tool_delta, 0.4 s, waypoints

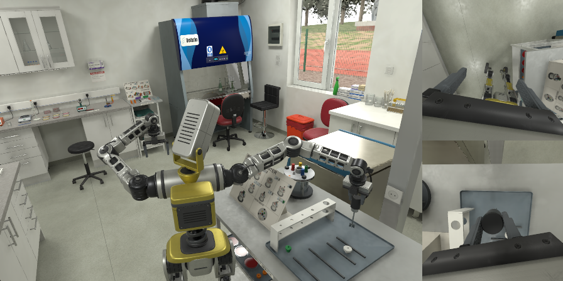R 642 793 1041, 20 96 18, 68 0 -73, 41. L -351 631 1351, 0 100 0, 99 0 14, 110. Base. Camera 1004, -3 39 92, 100 7 0

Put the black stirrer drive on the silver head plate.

R508500474500500500490 L500500500
